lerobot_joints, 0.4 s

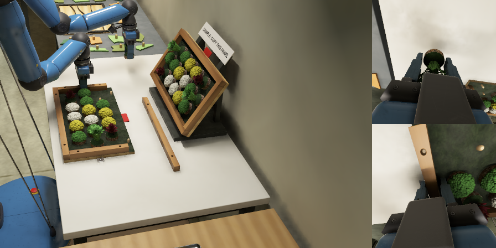R joints -51 11 89 0 -100 51, 345 114 24, 0 0 -100, 1 -100 0, 31. L joints 10 27 76 0 -103 -10, 588 309 86, 0 1 -100, 0 -100 -1, 52. Torso joints 735. Base. Camera 172 -1651 1027, 29 78 -55, 95 -30 8
{"right_j1.pos": -51.2, "right_j2.pos": 10.9, "right_j3.pos": 88.9, "right_j4.pos": 0.2, "right_j5.pos": -99.9, "right_j6.pos": 50.9, "right_grip.pos": 33, "left_j1.pos": 10.3, "left_j2.pos": 27.2, "left_j3.pos": 75.9, "left_j4.pos": -0.3, "left_j5.pos": -103.1, "left_j6.pos": -10.4, "left_grip.pos": 55, "t1.pos": 734.6, "forward.pos": 0.0, "left.pos": 0.0, "turn_left.pos": 0.0}

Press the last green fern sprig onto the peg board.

{"right_j1.pos": -51.2, "right_j2.pos": 10.8, "right_j3.pos": 89.1, "right_j4.pos": 0.2, "right_j5.pos": -99.9, "right_j6.pos": 50.9, "right_grip.pos": 33, "left_j1.pos": 10.4, "left_j2.pos": 27.4, "left_j3.pos": 75.7, "left_j4.pos": -0.2, "left_j5.pos": -103.2, "left_j6.pos": -10.4, "left_grip.pos": 43, "t1.pos": 734.6, "forward.pos": -0.2, "left.pos": 0.2, "turn_left.pos": 0.0}
